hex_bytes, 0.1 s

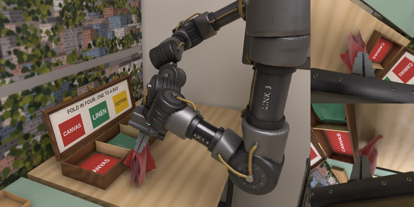R -33 410 792, -41 90 -12, 90 37 -24, 2. L -52 410 707, -35 92 16, -91 -38 19, 3. Base. Camera 553, 0 35 93, 100 1 0

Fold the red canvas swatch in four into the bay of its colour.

8037818627F88008A3FB08148AF86D81281089CFE5800800800
